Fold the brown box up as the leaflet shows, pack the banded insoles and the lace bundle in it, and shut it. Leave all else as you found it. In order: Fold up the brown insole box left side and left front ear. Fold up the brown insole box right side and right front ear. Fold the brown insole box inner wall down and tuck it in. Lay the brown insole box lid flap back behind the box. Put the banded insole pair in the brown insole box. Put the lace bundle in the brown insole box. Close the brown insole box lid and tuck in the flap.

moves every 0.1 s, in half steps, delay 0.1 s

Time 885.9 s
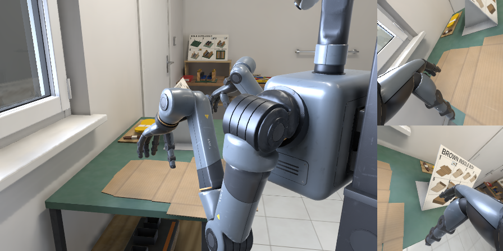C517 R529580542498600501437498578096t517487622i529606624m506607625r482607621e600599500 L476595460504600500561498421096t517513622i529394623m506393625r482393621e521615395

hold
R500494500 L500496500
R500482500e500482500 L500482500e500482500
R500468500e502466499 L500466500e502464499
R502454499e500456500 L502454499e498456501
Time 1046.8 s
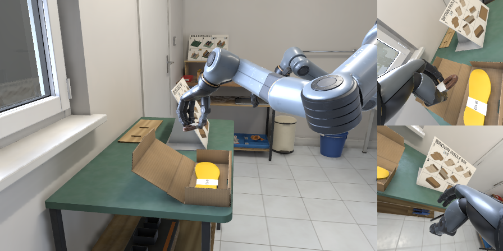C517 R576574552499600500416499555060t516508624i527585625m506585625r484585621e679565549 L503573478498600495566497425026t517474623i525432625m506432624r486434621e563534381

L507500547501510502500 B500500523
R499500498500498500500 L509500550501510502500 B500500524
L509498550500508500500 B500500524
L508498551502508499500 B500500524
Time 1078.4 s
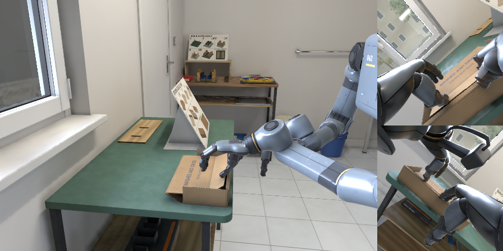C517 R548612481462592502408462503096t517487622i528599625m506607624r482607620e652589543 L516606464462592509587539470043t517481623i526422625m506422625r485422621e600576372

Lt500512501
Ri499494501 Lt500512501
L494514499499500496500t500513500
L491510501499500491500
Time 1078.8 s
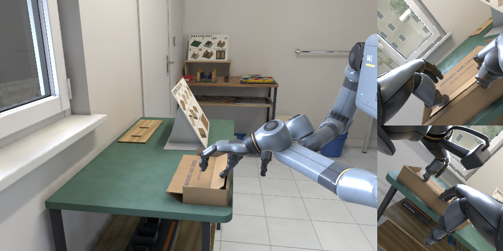C517 R548612481462592502408462503096t517487622i528599625m506607624r482607620e652589543 L516606464462592510587539470044t517482624i526422625m506422625r485422621e599576372

Ri499493502 L488502501498500487500t500513500
Ri499493502 L487494502496500481500t499513500
L487488502496500478500
Ri499495501 L486486505496500481500t499507500
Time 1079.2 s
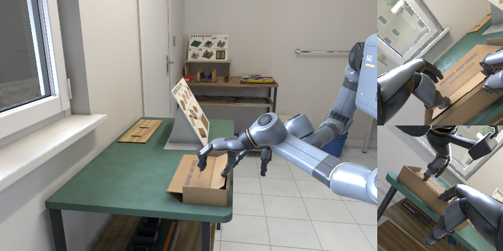C517 R548612481462592502408462503096t517487622i528598626m506607625r482607620e652589543 L515605464474596508591527470055t517494624i526422625m506422625r485422621e595574374

Ri500496500 L485492503498500487500t500496500
Ri500497500 L485500503499500496500t500491500
Ri500497500 L487510502501500504500t500490500
Ri500496501 L490516503501500512500
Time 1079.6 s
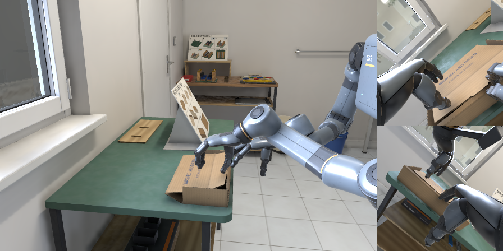C517 R548612481462592502408462503096t517487622i528599625m506607625r482607620e652589543 L514604464477597507592524469050t517488624i526422625m506422625r485422621e593573375

Ri499494502 L493518500502500513500e513506493
L494520499502500513500e514506492
Ri500496501 L496522501501500512500
L498524501501500509500
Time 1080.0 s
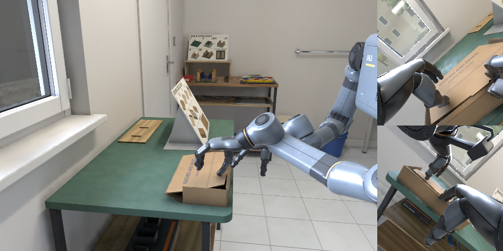C517 R548612481462592503408462503096t517487622i528598626m506607624r482607620e652589543 L513605464468594508589533470046t517485624i526422625m506422625r485422621e595574374

Ri500498500 L498526501502500506500
Ri500499500 L497524500502500506500
L497520500501500504500
Lt501504500
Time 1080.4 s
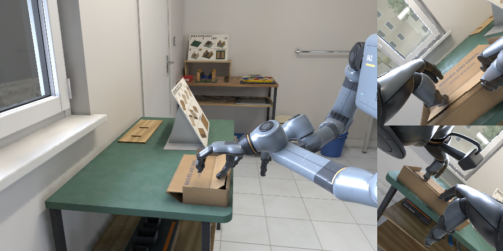C517 R548612481462592502408462503096t517487622i528599625m506607624r482607620e652589543 L514608464462592510587539470043t517481624i526422625m506422625r485422621e599576373

L494514502
L494514502t501506500
Lt501507500
hold
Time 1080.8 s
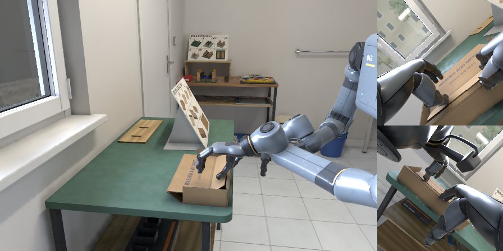C517 R548612481462592503408462503096t517487622i528599625m506607624r482607620e652589543 L514608464462592509587539470042t517481623i526422625m506422625r485422621e599576373

Ri500499500 Lt501508500
L494506502t501509501
L494498502498500494500
Ri500498501 L494484502497500490500t500509501
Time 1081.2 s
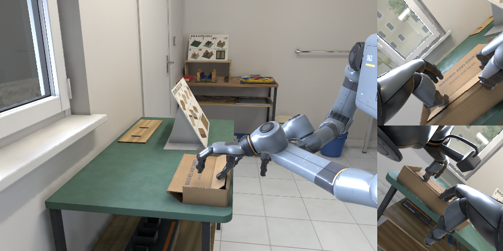C517 R548612481462592503408462503096t517487622i528599625m506607624r482607620e652589543 L514607464464593509588537470046t517484623i526422625m506422625r485422621e598576373

Ri500498500 L494474502498498487500
L494466502498500487500t500502500
L497464502498500487500t500496500e476480498
L498464501499500488500t500495500
